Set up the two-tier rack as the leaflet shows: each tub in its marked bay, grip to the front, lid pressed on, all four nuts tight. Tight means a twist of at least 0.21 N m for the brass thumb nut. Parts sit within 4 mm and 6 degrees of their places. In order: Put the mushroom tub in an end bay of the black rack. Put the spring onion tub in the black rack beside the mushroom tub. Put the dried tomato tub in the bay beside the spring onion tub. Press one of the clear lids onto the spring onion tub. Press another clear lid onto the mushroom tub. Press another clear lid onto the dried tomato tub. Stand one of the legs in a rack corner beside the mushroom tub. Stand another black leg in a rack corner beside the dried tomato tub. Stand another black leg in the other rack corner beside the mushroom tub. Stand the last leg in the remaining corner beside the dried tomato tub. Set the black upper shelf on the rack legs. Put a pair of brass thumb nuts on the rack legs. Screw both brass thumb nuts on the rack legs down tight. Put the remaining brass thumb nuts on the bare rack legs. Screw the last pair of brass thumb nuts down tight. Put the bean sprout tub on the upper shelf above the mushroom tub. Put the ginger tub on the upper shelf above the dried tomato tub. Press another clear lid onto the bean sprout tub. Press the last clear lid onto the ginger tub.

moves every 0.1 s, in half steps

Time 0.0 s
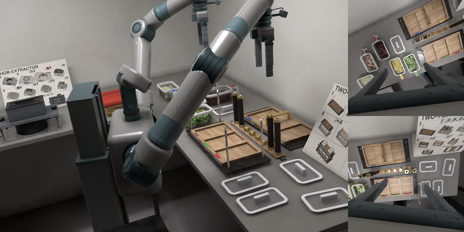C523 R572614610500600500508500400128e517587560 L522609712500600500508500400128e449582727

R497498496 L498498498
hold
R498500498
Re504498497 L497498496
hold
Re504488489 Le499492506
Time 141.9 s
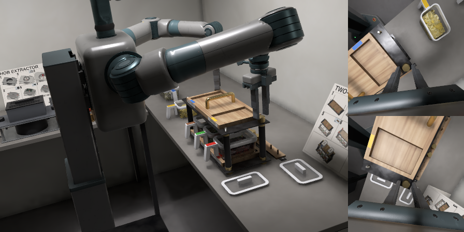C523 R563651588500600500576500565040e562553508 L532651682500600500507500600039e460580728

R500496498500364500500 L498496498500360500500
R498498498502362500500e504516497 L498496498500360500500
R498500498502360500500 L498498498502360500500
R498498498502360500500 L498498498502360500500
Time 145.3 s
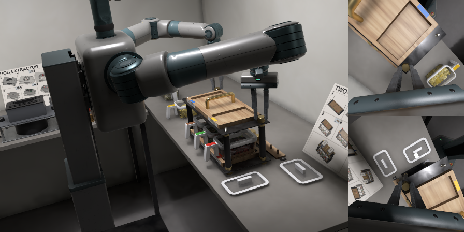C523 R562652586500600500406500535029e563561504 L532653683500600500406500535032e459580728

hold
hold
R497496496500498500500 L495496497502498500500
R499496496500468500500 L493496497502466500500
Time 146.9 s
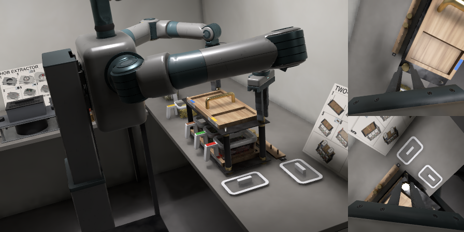C523 R564653586500600500438500421027e564565504 L530653683500600500438500421027e458581729

R495498495500564500500e500494500 L504498501500564500500
R493498495500604500500 L507498503500604500500
R491498495500630500500 L509498503500630500500
R489498496500636500500e499490504 L508498501500638500500
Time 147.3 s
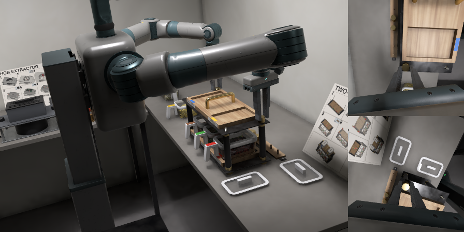C523 R564653586500600500409500460027e564563504 L531653684499600500409499459027e458581728

R489498498500638500500e499490504 L510498500500640498500
R490498500500630500500e499490504 L508498499500630498500
R492498499500592500500e499494508 L508498499502592498500
R494500499500548500515 L504498497502550498515
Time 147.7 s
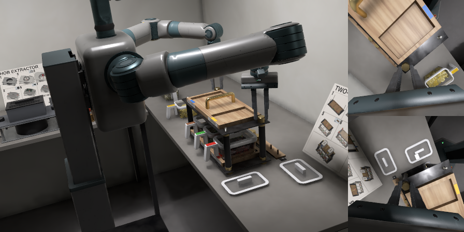C523 R563653586500600500405500531028e564561504 L532653684499600500405499530028e459581728

R495498497500516502509 L504498497500518498508
R497498496
R498498498
R498498498500490500500 L496498499500490500500
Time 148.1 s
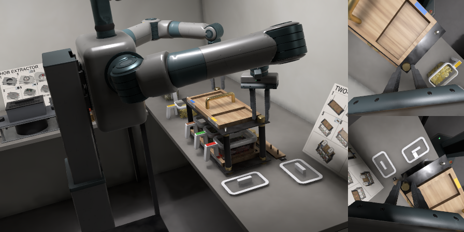C523 R562653586500600500407499538037e563561504 L532653684500600500407500538036e460581728

R500498498500452500500 L494498499502450500500e502494500
R503498495500408500500 L491498497502408500500
R506498497500376500500 L491496497502376500500
R506500499500364500500e502512502 L489498496500366500500
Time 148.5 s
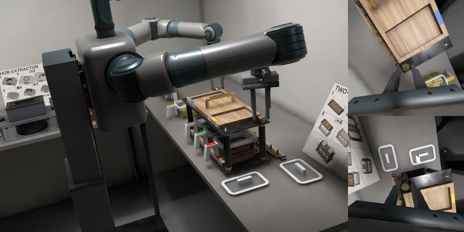C523 R563652586500600500400499496037e564562504 L531653684500600500400500496036e459581728

R506500501500362500500 L491498495500362500500
R505500503500364500500 L493498493500364500500e502500500
R502500502500398500500 L495496493500398500500
R502498500502442500464 L497496494500442500464
